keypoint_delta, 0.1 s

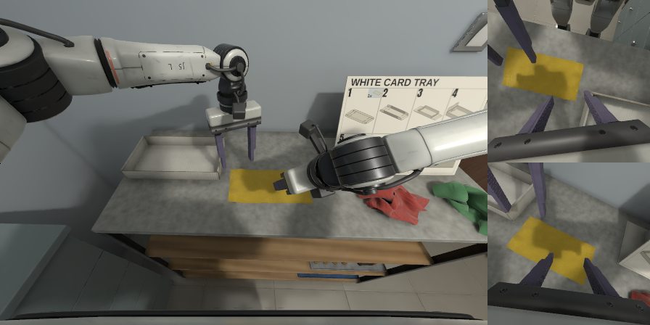R 135 395 275, -9 87 48, 96 -6 29, 76. L -19 377 345, 4 99 -11, -94 0 -35, 76. Base. Head 0 49. Camera 1354, 0 75 66, 100 0 0

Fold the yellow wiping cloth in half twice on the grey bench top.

R480509485497489526514489511 L512504503487500503505501486 B500500500 E501500
